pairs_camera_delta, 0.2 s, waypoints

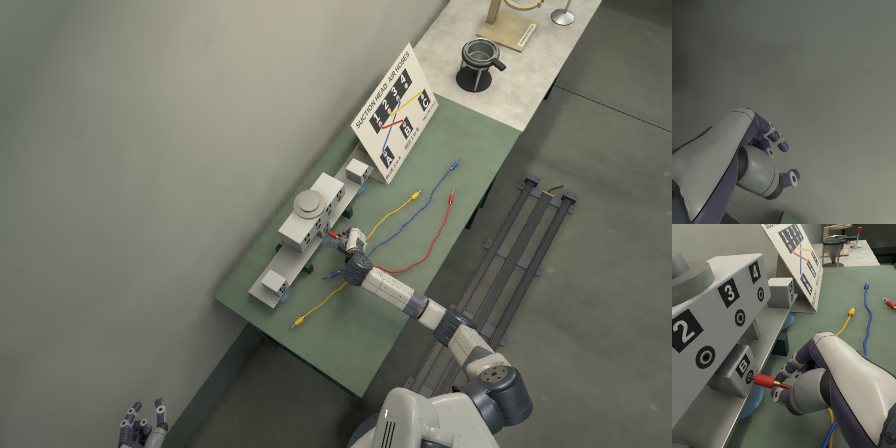R 11 46 1598, -52 0 86, 55 -77 33, 0, tips 15 35 125, 16 57 126, 7 44 74, -10 40 66, -21 39 59. L -372 361 947, -10 -69 71, 99 -17 -2, 15, tips 15 -25 124, 15 -68 125, 6 -44 74, -10 -40 66, -21 -39 60. Base. Camera 1549, -7 -44 -90

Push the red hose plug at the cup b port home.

R: position x=-1 y=+0 z=+0 grip=-1 thumb thumb_x=+2 thumb_y=+13 thumb_z=-5 index index_x=+3 index_y=-14 index_z=-6 middle middle_x=+0 middle_y=+0 middle_z=-2 ring ring_x=+0 ring_y=+0 ring_z=-2 little little_x=+0 little_y=+0 little_z=-2 | L: position x=+0 y=+0 z=+0 grip=+1 thumb thumb_x=+0 thumb_y=+0 thumb_z=+0 index index_x=+0 index_y=+0 index_z=+0 middle middle_x=+0 middle_y=+0 middle_z=+0 ring ring_x=+0 ring_y=+0 ring_z=+0 little little_x=+1 little_y=+0 little_z=+0 | base forward=+0 left=+0 turn_left=+0.0
